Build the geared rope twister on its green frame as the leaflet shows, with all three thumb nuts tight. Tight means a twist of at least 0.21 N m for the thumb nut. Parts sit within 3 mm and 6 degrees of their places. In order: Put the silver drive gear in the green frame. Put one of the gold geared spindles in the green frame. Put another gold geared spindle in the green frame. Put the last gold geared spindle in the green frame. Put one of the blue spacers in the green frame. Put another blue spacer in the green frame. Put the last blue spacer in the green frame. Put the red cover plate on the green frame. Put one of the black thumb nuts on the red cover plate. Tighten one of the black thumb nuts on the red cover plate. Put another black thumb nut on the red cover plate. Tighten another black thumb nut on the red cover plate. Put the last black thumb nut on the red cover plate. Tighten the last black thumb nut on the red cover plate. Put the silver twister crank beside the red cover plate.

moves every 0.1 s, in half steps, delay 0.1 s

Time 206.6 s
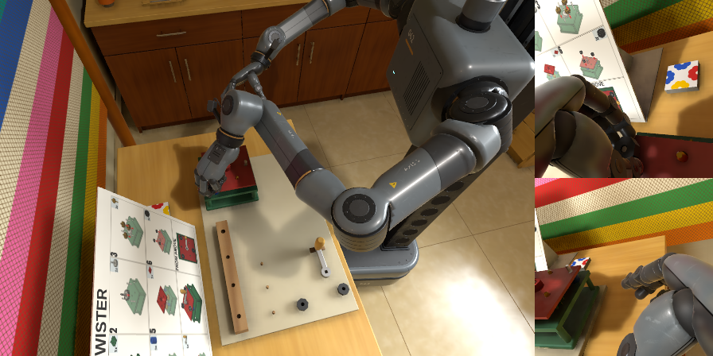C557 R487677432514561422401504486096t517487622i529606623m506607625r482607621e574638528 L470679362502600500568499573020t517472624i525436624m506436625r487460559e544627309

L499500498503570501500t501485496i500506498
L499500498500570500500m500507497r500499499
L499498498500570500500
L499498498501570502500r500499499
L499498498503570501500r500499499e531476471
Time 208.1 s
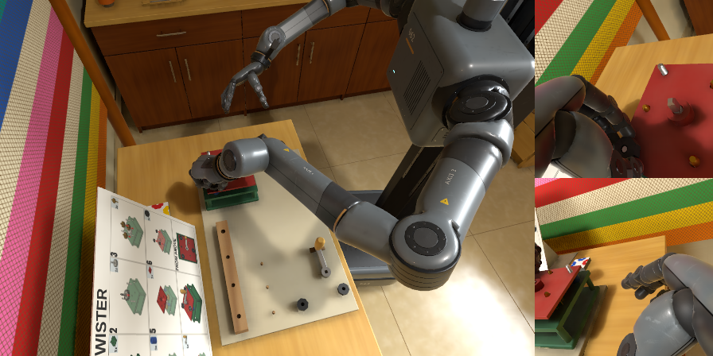C557 R487677432514561422401504486096t517487622i529606623m506607625r482607621e574638528 L469679361501600499588498452019t517472624i525436624m506436624r486457556e558615294

L497500499500554500500
L497498499500554500500
L497498499500554500500
L497498499500556500500e474504519
L497498499500556500500
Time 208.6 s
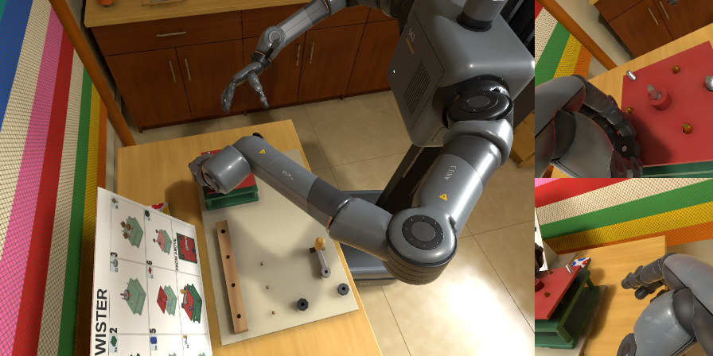C557 R487677432514561422401504486096t517487622i529606623m506607625r482607621e573639528 L468679361500600498554499416019t517471623i525436624m506436624r486457556e554615297

L497498502499554498500
L498498501501554497500
L498498501502554499500
L498498501502544499500t499485495
L498498501500532500500
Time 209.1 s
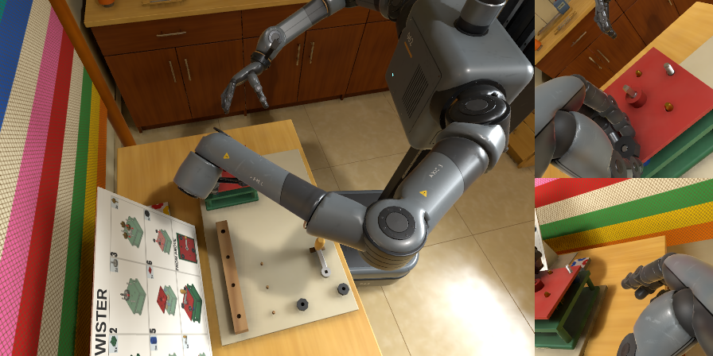C557 R487677432514561422401504486096t517487622i529606623m506607625r482607621e573639529 L467679361499600499508499400019t517471623i525436624m506436624r486457556e547619304

L499498503500518500500
hold
hold
L497498502499510498500t500483495i500507498m500509497
L497498502499522498500t500481494i499508498m500510496
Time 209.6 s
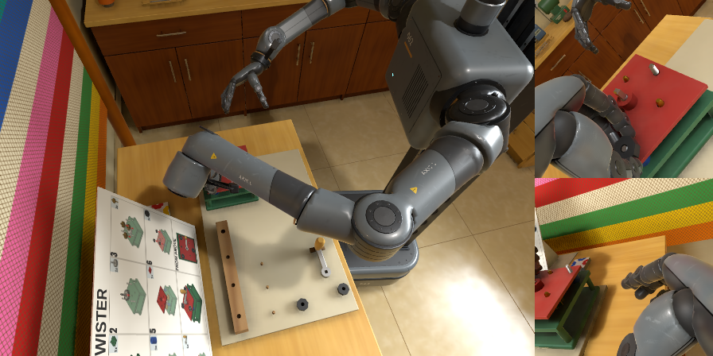C557 R487677432514561422401504486096t517487622i529606623m506607625r482607621e573639528 L467679361499600499496499400019t517471623i525436624m506435624r486457556e544620306

L498498501500536500500
L499498503500546500500
L499498503500552500500
L499498503500552500500
L499498503500552500500
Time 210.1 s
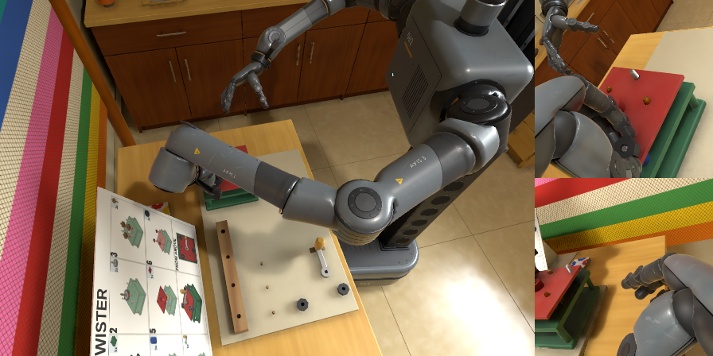C557 R487677432514561422401504486096t517487622i529606623m506607625r482607621e573639529 L467679362499600500459499409019t516471623i525436624m506436624r486457556e537622317

L499498503497552499500
L499498503497552499500e470488561
L499498503500550500500
L500498504500542500500
L500498504497530499500
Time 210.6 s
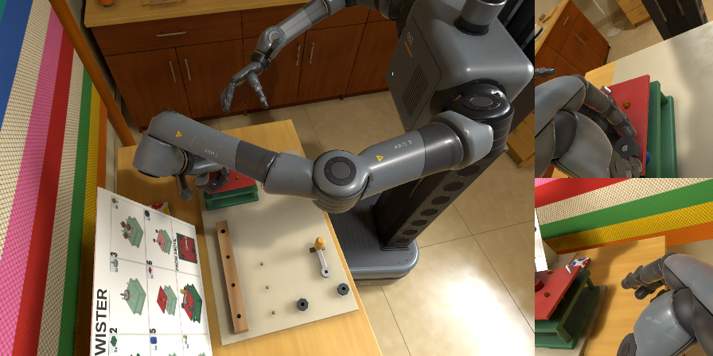C557 R487677432514561422401504486096t517487622i529606623m506607625r482607621e573639528 L467679363498600500422499437019t516471623i525436624m506436624r486457556e531621331

L500498504497516499500
L500498504500506500500
hold
hold
Lt501490498i500504499m500505498
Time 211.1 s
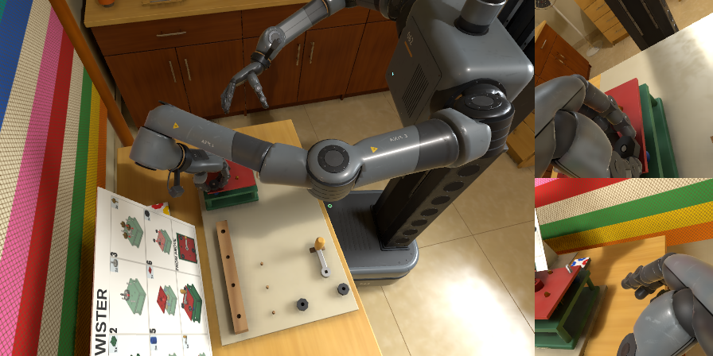C557 R487677432514561422401504486096t517487622i529606623m506607625r482607621e573639528 L467679363498600500416499445019t516471623i525436624m506435624r486457556e530621333

Lt501500500i500500501m500501500
Lt500501500i500499500m500499500
L499500503t499501500i500498500m500498500
Lt499501500i500498500m500498500
Lt499502500i500497500m500497500
Lt500505500i501495500m500495500r500501504
Lt500506500r500501505
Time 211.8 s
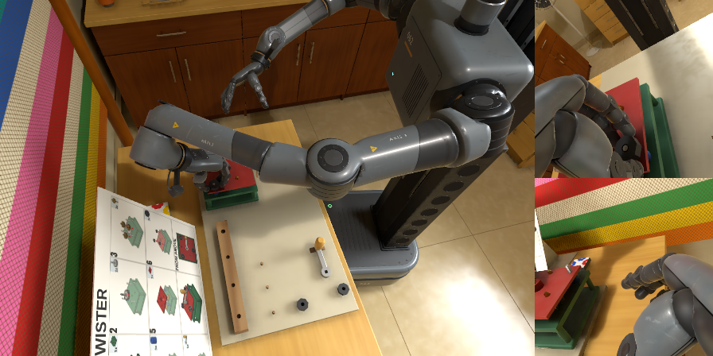C557 R487677432514561422401504486096t517487622i529606623m506607625r482607621e573639528 L467679363498600500416499445026t516474624i525432625m506432625r486457556e530620334

Lt501503500r500500506
Lr500501506
hold
Lr500501504
L500500500500478500500r500501502
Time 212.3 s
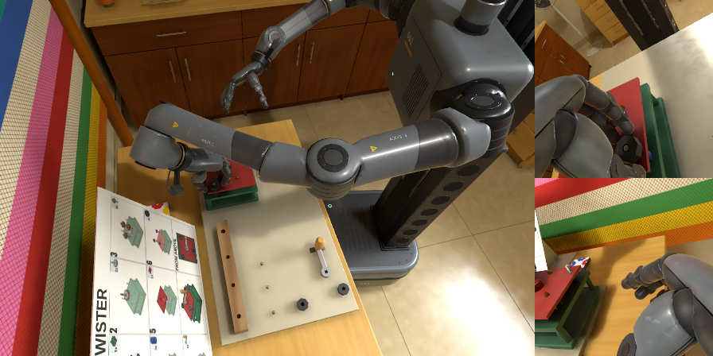C557 R487677432514561422401504486096t517487622i529606623m506607625r482607621e573639528 L467679363498600500416499445033t517478623i526428625m506429625r487459565e530620334

L500500500500438500500
L501500497500410500500e544504400
L501498494500400500500
L503498498502400499500
L503498501503400501500e568484408
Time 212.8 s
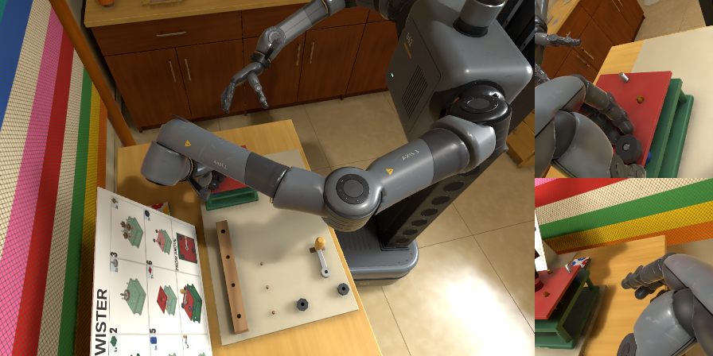C557 R487677432514561422401504486096t517487622i529606623m506607625r482607621e573639529 L467679362499600498469497405033t517478624i526429625m506429625r487460566e541621311

L501500502501400502500
L503500501501402502500
L503500501501406502500
L502500499503414501500
L501500502503422501500
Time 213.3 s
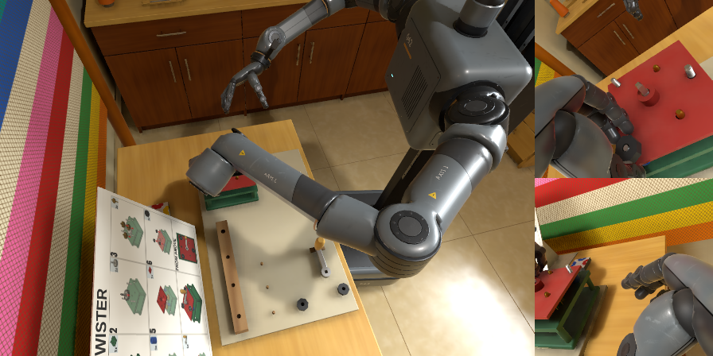C557 R487677432514561422401504486096t517487622i529606623m506607625r482607621e573639529 L468679361501600497555497416033t517478624i526428625m506429625r487460566e555614296

Re502500499 L502500503501422502500e524512482
L502500503501418502500e515546491
L501502502499414503500
L498502501499406503500
L498498501499420503500
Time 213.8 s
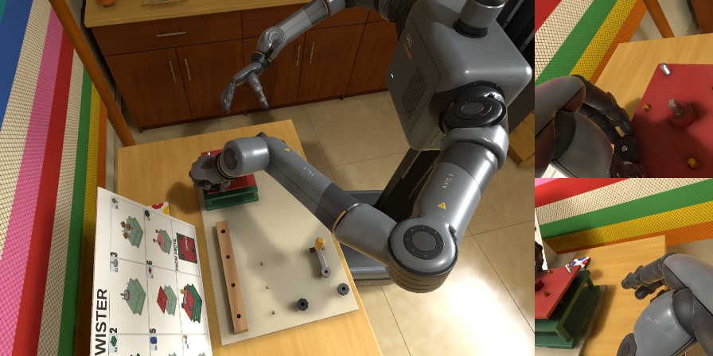C557 R487677432514561422401504486096t517487622i529606623m506607625r482607621e573639529 L469679361502600499597498477033t517478624i526429625m506429625r487460566e557622295

L498498501499456503500
hold
hold
Lt500495500i499505500m500505500
hold
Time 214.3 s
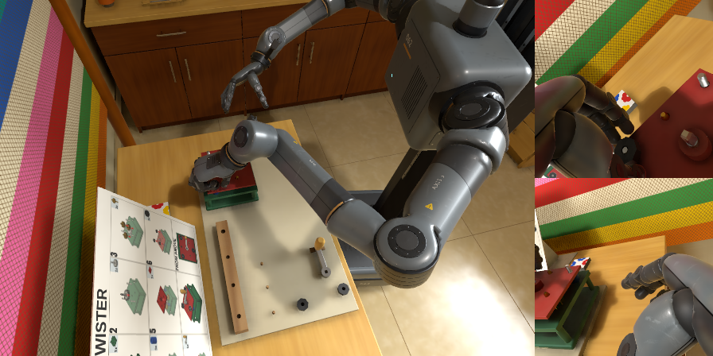C557 R487677432514561422401504486096t517487622i529606623m506607625r482607621e573639529 L469679361501600500600499506033t517478624i526429625m506429625r487460566e556624296

L500500500t500495500i499506500m500505500
Lt500496500i499506500m500505500
Lt500501500i499506500m500505500
Li500501500m500505500
Lm500506500
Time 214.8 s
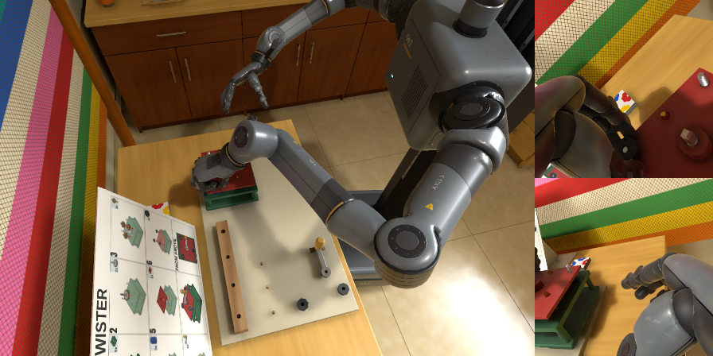C557 R487677432514561422401504486096t517487622i529606623m506607625r482607621e573639529 L469678361501600499600499506022t517475624i525435626m506437625r487460566e556624296

Lt500491498i499506498m500503498
Lt501484496i499510497m500506497r500500497
Lt502479494i499512496m500508495
Lt502484496i499511497m500507497r500500497
Lr500500497
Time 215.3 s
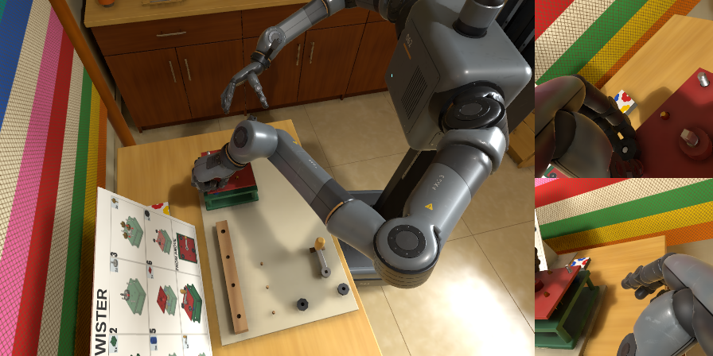C557 R487677432514561422401504486096t517487622i529606623m506607625r482607621e573639529 L469679361501600499600499506019t517473623i525436625m506439624r487460564e556624296

L500500500500506500500r500500497
L500500500500516500500r500500497
L502500499500528500500
L502500499500542500500r500499497
L500500500500552500500t502483495
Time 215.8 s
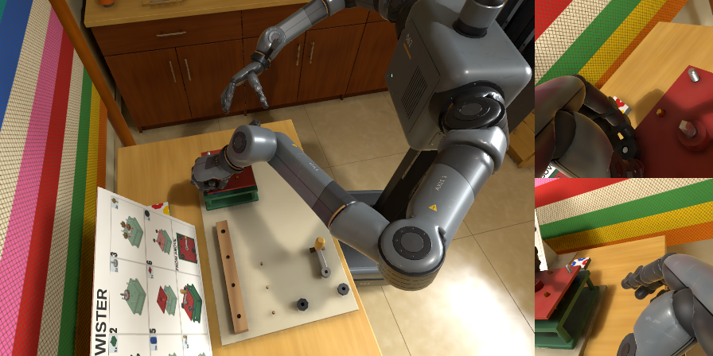C557 R487677432514561422401504486096t517487622i529606623m506607625r482607621e573639529 L469679361501600499599499485019t517473623i525436625m506439624r487460559e558622294

L500500500500554500500t502481495i499513496m500508497r500499498
L502500499500554500500t502478493i499514495m500509496r500499498
L502500499499554498500t502477493r500499499
L502500499499554498500r500499499
L501500497500554500500
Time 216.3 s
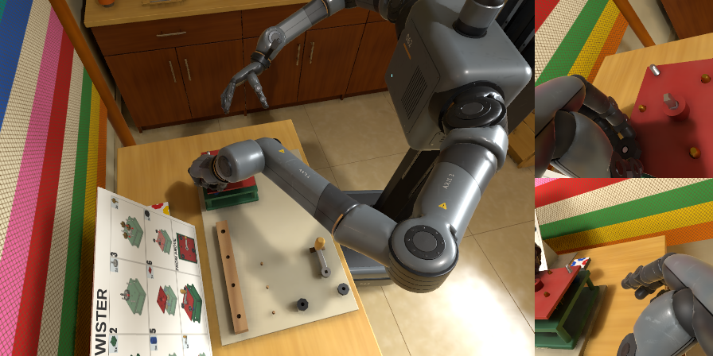C557 R487677432514561422401504486096t517487622i529606623m506607625r482607621e573639529 L468679361501600498579498439018t517472623i525437625m506439624r487458557e558618294

L501500497500554500500
L499500498500554500500
L500500500500550500500e478504518
L500500500500540500500
L500500500500526500500
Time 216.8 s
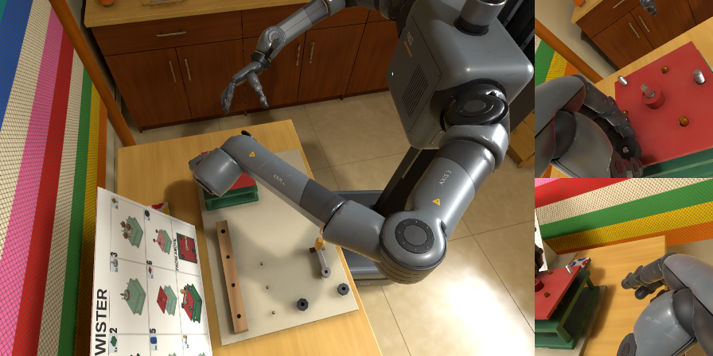C557 R487677432514561422401504486096t517487622i529606623m506607625r482607621e573638528 L468679361500600499544499410018t517472623i525437625m506439624r486458556e554619297

L500498500500512500500t502480494m500508497
Lt502481494i499513496m500507497r500499500
Lt502485496i499511497m500505498
hold
hold
L500500500500512500500
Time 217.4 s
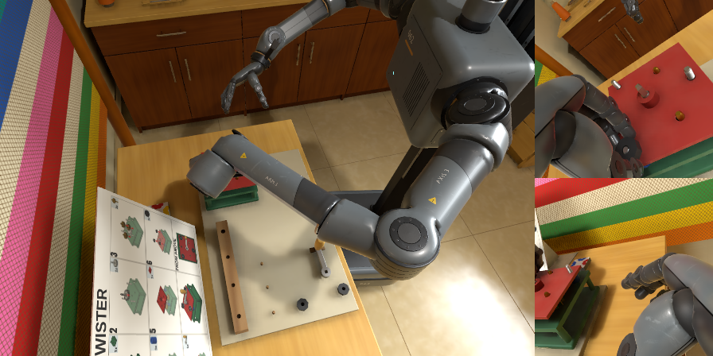C557 R487677432514561422401504486096t517487622i529606623m506607625r482607621e573639528 L468679361500600499539499408019t517472623i525436625m506439624r486457556e553619298

L500500500500524500500
L500500500500538500500
L500500500499548498500
L499500498499554498500t501483495i499512496m500506498
L499500498500554500500t501481494i499513495m500507497
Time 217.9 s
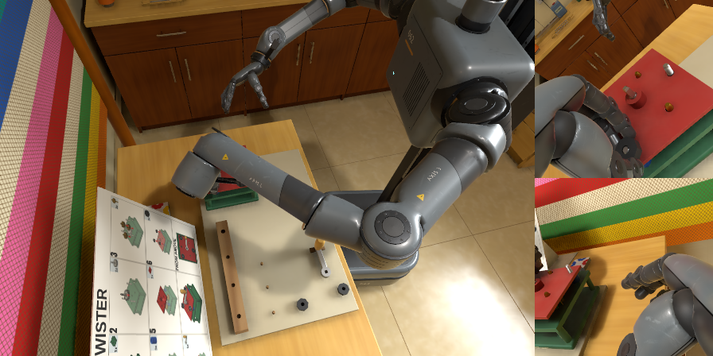C557 R487677432514561422401504486096t517487622i529606623m506607625r482607621e574639528 L467679362500600499504499400018t517472623i525436625m506439624r486457556e547622305

L500500500498554501500t501479493i499515495m500508497
L500500500498554501500t501478492
L499500498500554500500e462494552
L498500501500554500500t502478493
L498500501498554501500
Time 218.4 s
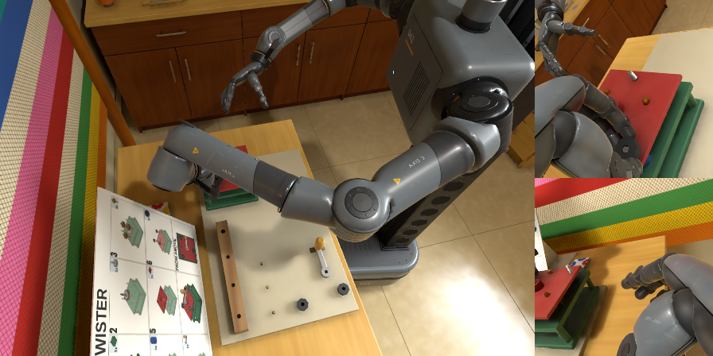C557 R487677432514561422401504486096t517487622i529606623m506607625r482607621e574638528 L467679362499600500455499411018t517472623i525436625m506439624r486457556e537623317

L500500500497552499500
L500500500497544499500
L498500501498532501500
L500500500498516501500
hold
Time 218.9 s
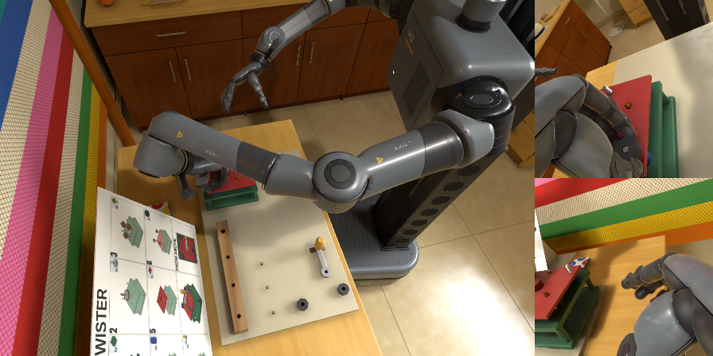C557 R487677432514561422401504486096t517487622i529606623m506607625r482607621e574638528 L467679363498600500427499432018t517472623i525436625m506439624r486457556e532622328

hold
Lt501485496i499510497m500505498
Lt500495499i500504499m500502499
L497500499500500500500t500501500i500499500m500499500
Lt500501500i500499500m500499500
Lt500502500i500499500m500498500
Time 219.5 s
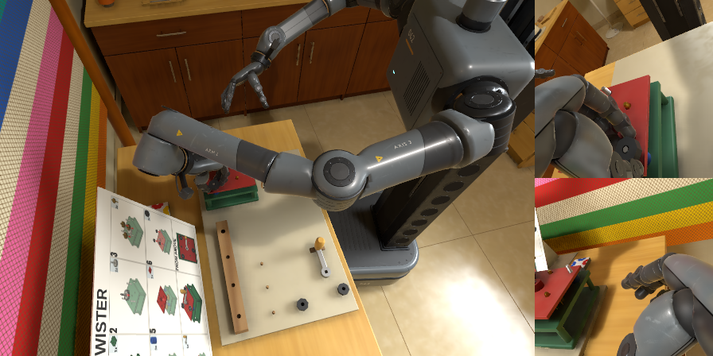C557 R487677432514561422401504486096t517487622i529606623m506607625r482607621e574638528 L467679363499600500427499431022t517474623i525434625m506437625r486457556e532622329

L500500500t500502500i500498500m500498500
Lt500505500i501494500m500493500r500501502
Li501493499m500492500r500501505
Lt500502500i500496499r500501505
Lr500501505
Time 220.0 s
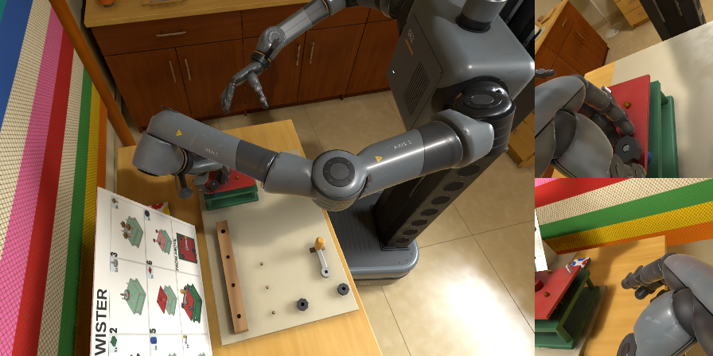C557 R487677432514561422401504486096t517487622i529606623m506607625r482607621e574638528 L467679363499600500427499432033t517478623i526428625m506429625r487458561e532622329

Li500501500r500501505
Lr500501504
L500500500500494500500r500501503
L500500500500458500500
L501500497500418500500e543504410
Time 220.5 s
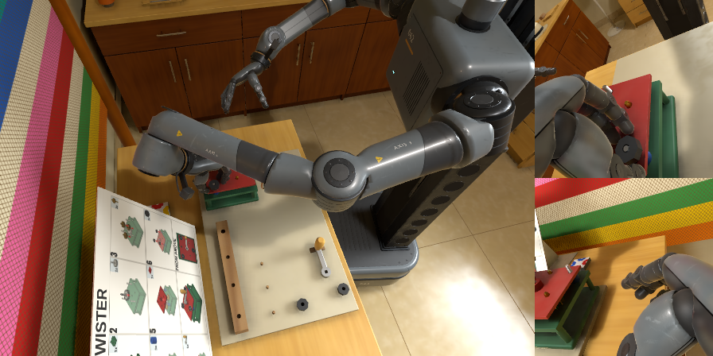C557 R487677433514561422401504486096t517487622i529606623m506607625r482607621e574638528 L467679363499600499436498423033t517478623i526429625m506428625r487460566e533623325

L502500496500400500500
L502500496501396502500
L500498500501396502500
L501498502503398501500e566476428
L501500502503404501500
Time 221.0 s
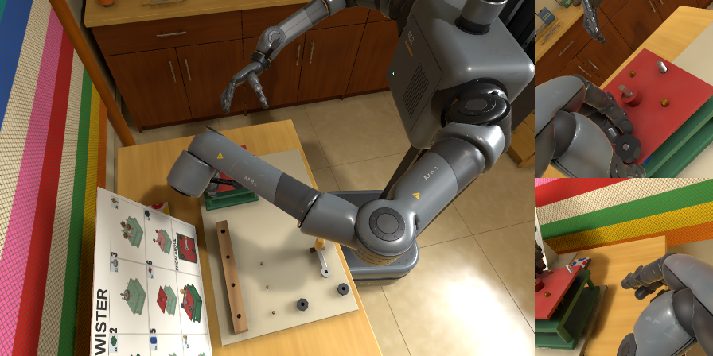C557 R487677432514561422401504486096t517487622i529606623m506607625r482607621e573639528 L467679361500600497525497403033t517478623i526429625m506428625r487460566e550620301

L502500499501410502500
L503502501501414502500
L502500503501418502500e528514480
L501500506501418502500e521550492
L499500503501410502500
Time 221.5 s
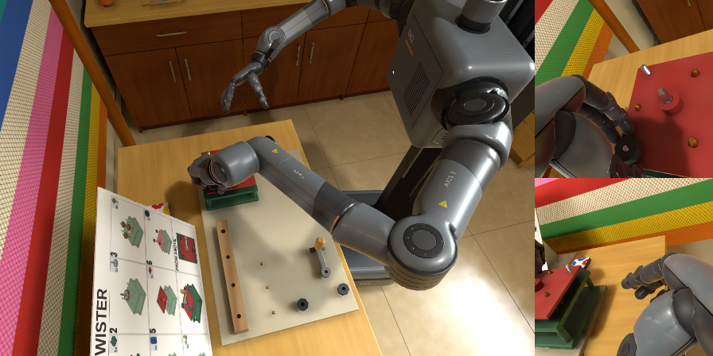C557 R487677432514561422401504486096t517487622i529606623m506607625r482607621e574639528 L469679361502600498587497450033t517478623i526429625m506428625r487460566e559621294

L500500500499402503500
L500500500499400503500
L498498501499398503500
L498500501498396501500
L499500503497404499500e443518559
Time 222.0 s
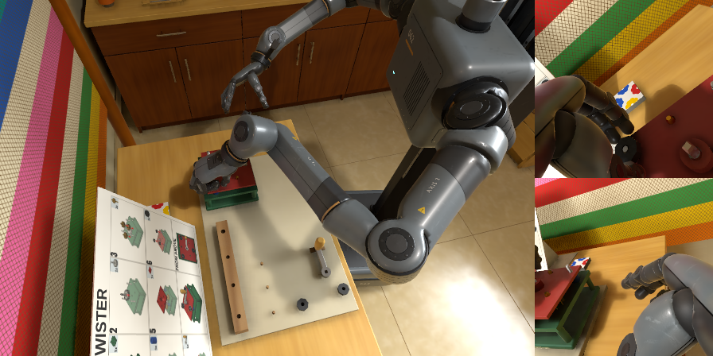C557 R487677432514561422401504486096t517487622i529606623m506607625r482607621e574639528 L470679362502600501592498540033t517478623i526429625m506428625r487460566e552632302

L501498502497440499500
L500498500498476501500
hold
Lt500498500i500502500m500503500
Lt500495500i500505500m500505500
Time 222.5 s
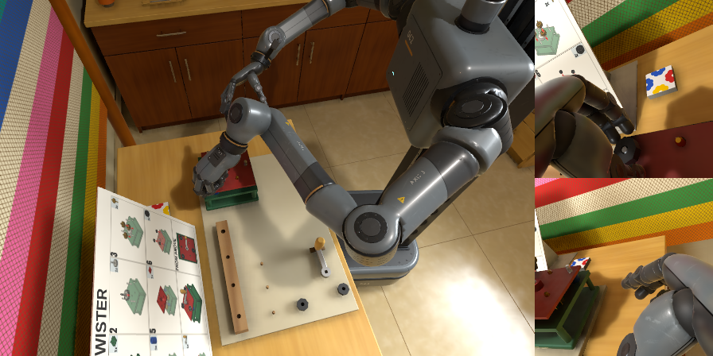C557 R487677432514561422401504486096t517487622i529606623m506607625r482607621e573639528 L470679362501600501577499563032t517477623i526429625m506429625r487460566e547633307

Lm500505500
Lt500496500i500505500m500505500
Lt500496500i500505500m500505500
Lt500501500i500505500m500505500
Lt500498499i500501499m500501499
Lt501492498i500503499m500503498r500500498
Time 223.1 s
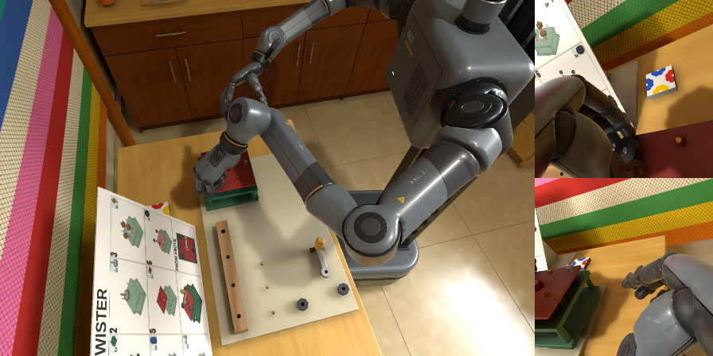C557 R487677432514561422401504486096t517487622i529606623m506607625r482607621e573639528 L470679362501600501577499563022t517474624i525436625m506436625r487460566e547633308

Lt501485496i500505498m500505497r500500497
Lt501484496i499507498m500506497
Li499508498m500507498r500500497
Lr500500497
L502498499500502500500
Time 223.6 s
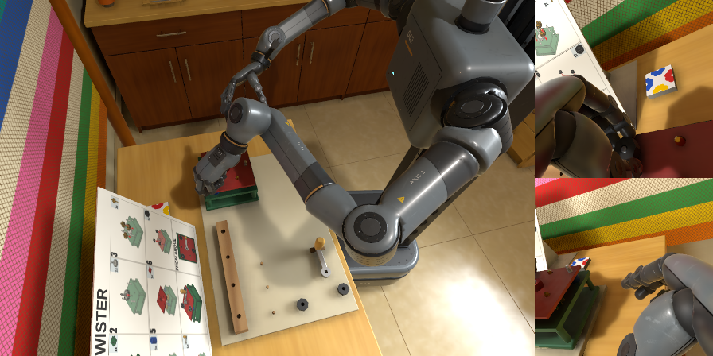C557 R487677432514561422401504486096t517487622i529606623m506607625r482607621e574639528 L470679362501600501577499563019t516471623i525436624m506436624r487460562e547633308

L500498500500514500500t502486496r500500497
L499500498500528500500
L500500500500544500500
L500500500500556500500r500499498e530478465
L500500500500562500500
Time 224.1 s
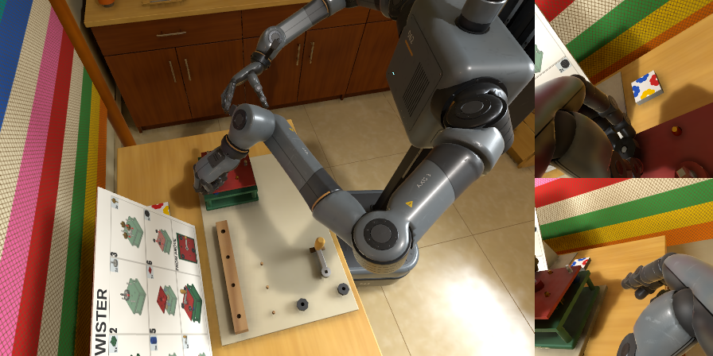C557 R487677432514561422401504486096t517487622i529606623m506607625r482607621e574639528 L470679362502600500593499537019t517472623i525436624m506437624r487459559e552630302

L500500500500564500500
L500500500502564499500r500499499
L499500498502562499500
L499500498500562500500
L499500498501564502500
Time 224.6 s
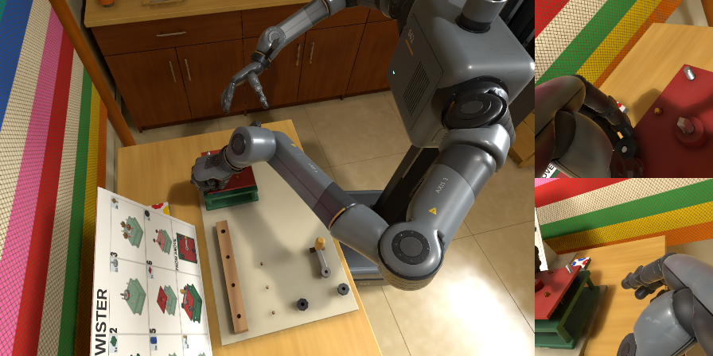C557 R487677432514561422401504486096t517487622i529606623m506607625r482607621e574639528 L469679361502600498598498479019t517472623i525436624m506437624r487458557e558625295

L499500498503564501500
L499500498502562499500
L500500500500562500500
L499500498500562500500
L499500498499564498500
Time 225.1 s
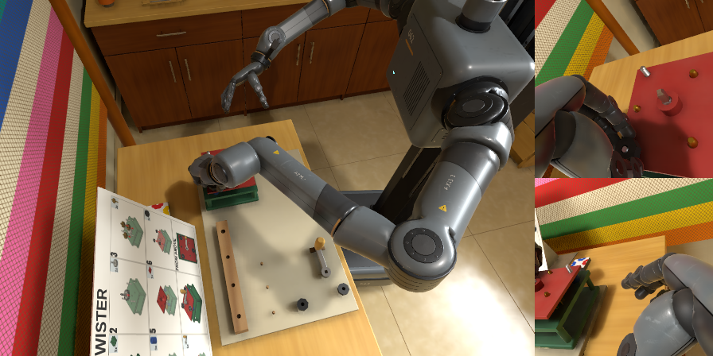C557 R487677432514561422401504486096t517487622i529606623m506607625r482607621e574639528 L468679361500600498570499428019t518471623i525436625m506437624r487458557e558620294

L498500501499564498500t499486496r500499499
L498500501502564499500
L499500498502564499500
L497500499500564500500e459508537
L498500501499564498500
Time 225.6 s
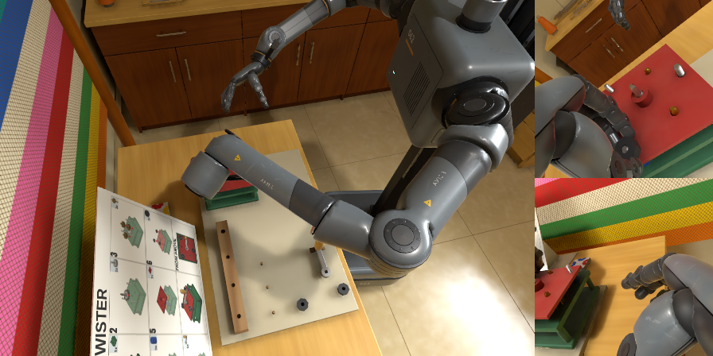C557 R487677432514561422401504486096t517487622i529606623m506607625r482607621e574639528 L467679361499600499517499402019t517471623i525436625m506437624r486457556e550623302

L498500501499564498500
L498500501499564498500
L498500501499564498500
L498500501499564498500
L498500501500564500500
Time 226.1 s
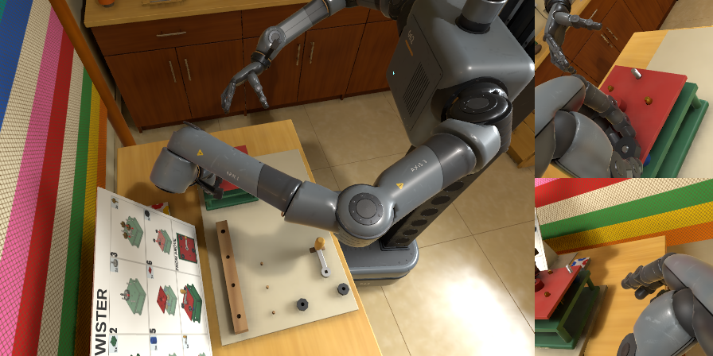C557 R487677432514561422401504486096t517487622i529606623m506607625r482607621e573639528 L467679362499600499460499409019t517471623i525436625m506437624r486457556e538624316

L498500501500562500500
L499498503497550499500e469486557
L499498503497536499500
L499500503497520499500
hold
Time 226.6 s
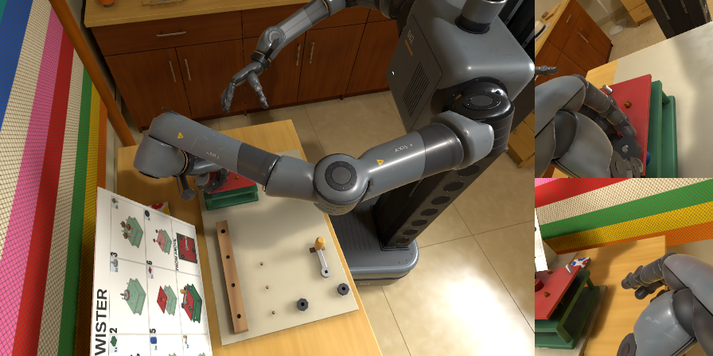C557 R487677432514561422401504486096t517487622i529606623m506607625r482607621e573639528 L467679363498600500428499431019t517471623i525436625m506437624r486457556e532622328

hold
Lt499490497i500506498m500505498
Lt500497499i500502499m500502499
L500500500500500500500t500501500i500499500m500499500
Lt500501500i500499500m500499500
Lt500502500i500498500m500498500
Lt500502500i500498500m500498500
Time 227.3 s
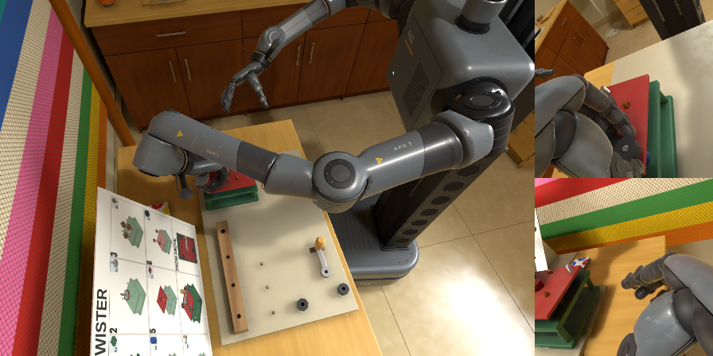C557 R487677432514561422401504486096t517487622i529606623m506607625r482607621e574639528 L467679363498600500427498432023t517474623i525433625m506435624r486457556e532622328

Lt500505500i501495500m500493500r500501502
Li501495500r500501505
L501498502r500501505
Li500499500m500499500r500501505
L500500500r500501505
Lr500501504
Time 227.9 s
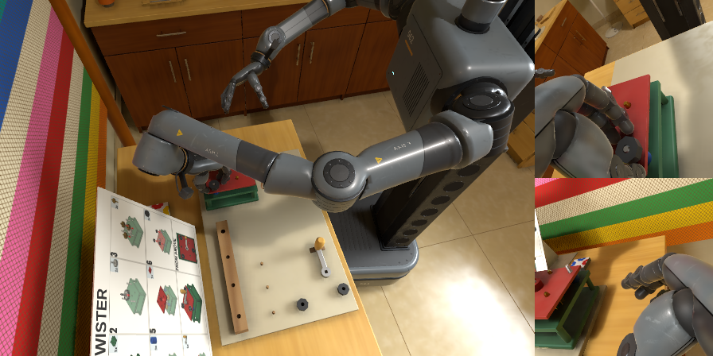C557 R487677432514561422401504486096t517487622i529606623m506607625r482607621e574639528 L467679363498600500427498432033t517478623i526428625m506428625r487458562e532622328

L500500500500492500500r500501503
L500500500500456500500r500501502
L501500497500416500500e546508411
L502500496500396500500
L503498498503392501500
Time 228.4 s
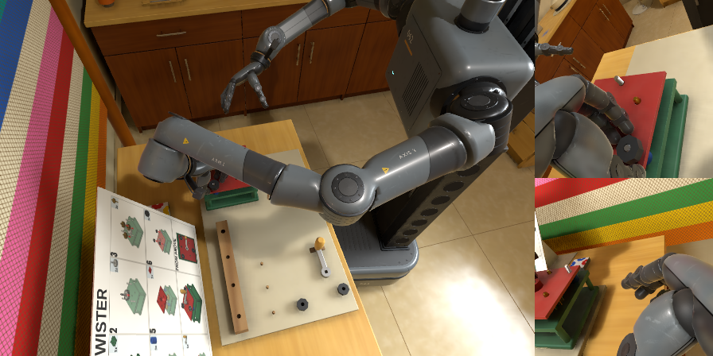C557 R487677432514561422401504486096t517487622i529606623m506607625r482607621e574639528 L467679362499600498461497408033t517478623i526429625m506429625r487460566e540624313

L502498499503392501500e575488411
L501500502501394502500
L501500502501402502500
L502502503503412501500
L501500502501416502500e534496474
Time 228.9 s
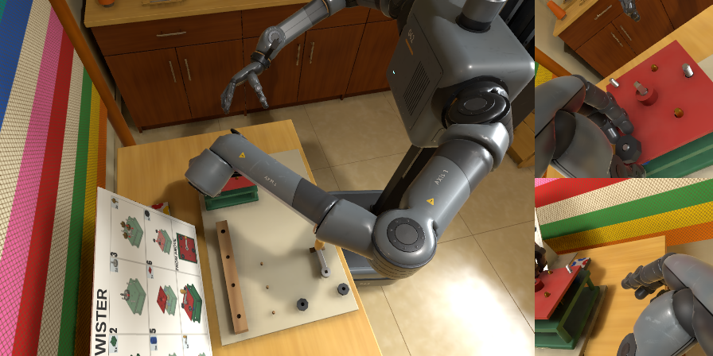C557 R487677432514561422401504486096t517487622i529606623m506607625r482607621e574639528 L468679361501600497553497415033t517478623i526429625m506429625r487460567e556619296

L502502503501416502500e530534484
L502500503501414502500e522568498
L501500502501406502500
L497500499499402503500
L498500501499432503500
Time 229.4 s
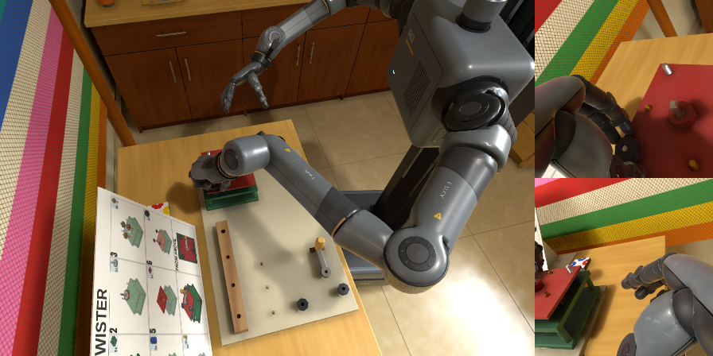C557 R487677432514561422401504486096t517487622i529606623m506607625r482607621e574638528 L469679361502600499598498481033t517478623i526429625m506429625r487460567e559631296

L499498503499472503500
hold
Lt500499500i500502500m500502500
Lt500496500i500505500m500505500
Lm500505500
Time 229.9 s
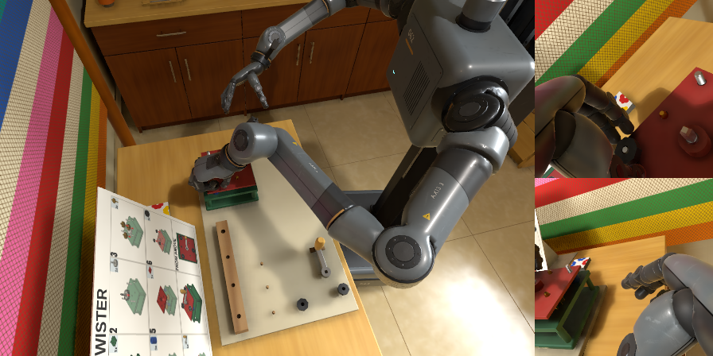C557 R487677432514561422401504486096t517487622i529606623m506607625r482607621e574638528 L469679361501600500600499502032t517478623i526430625m506430625r487460567e558633298

Li500505500m500505500
Lt500497501i500505500m500505500
Li500505500m500505500
Lt500499500i500500499m500505500
Lt500494499i500503499m500503499
